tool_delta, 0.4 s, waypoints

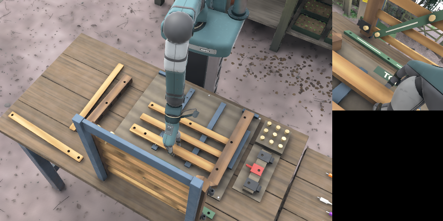R 33 1359 654, 21 97 -11, -48 0 -88, 21, tips 17 22 124, 16 71 125, 6 45 63. Base. Camera 1397, 0 85 53, 100 0 0

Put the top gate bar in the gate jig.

R507500503500502501485t500518496i501483496m500500500 B500500500
